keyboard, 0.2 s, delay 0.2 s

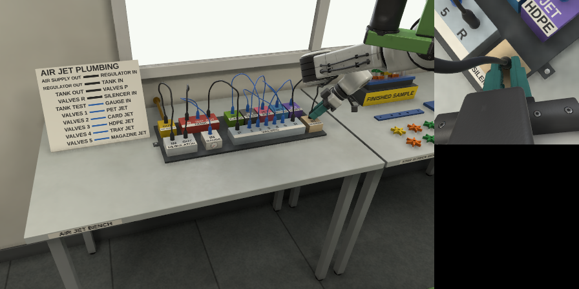R 410 692 1213, -58 80 12, 21 0 98, 15. Base. Camera 755, 1 57 82, 100 -2 0

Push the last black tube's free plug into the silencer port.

> z15
